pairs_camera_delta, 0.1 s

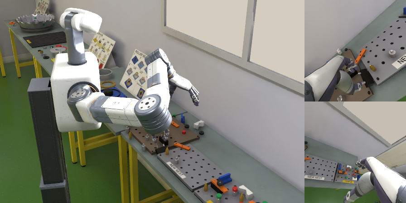R 119 3 1503, 1 90 45, 99 -8 14, 96, tips 15 -12 123, 21 106 124, 4 106 125, -13 107 122, -28 104 102. L 41 205 1967, 5 89 46, -90 24 -36, 38, tips 15 -21 124, 24 -74 126, 6 -74 125, -10 -41 66, -22 -39 59. Base. Camera 1126, -1 -90 -44

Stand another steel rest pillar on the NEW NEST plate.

R: position x=+0 y=+0 z=+0 rotation rx=+0.0 ry=+0.0 rz=+0.0 | L: position x=-30 y=-24 z=+36 rotation rx=+0.0 ry=-7.6 rz=-3.1 grip=+1 thumb thumb_x=+0 thumb_y=+0 thumb_z=+0 index index_x=+0 index_y=+0 index_z=+0 middle middle_x=+0 middle_y=+0 middle_z=+0 ring ring_x=+0 ring_y=+0 ring_z=+0 little little_x=+0 little_y=+0 little_z=+0 | base forward=+0 left=+0 turn_left=+0.0
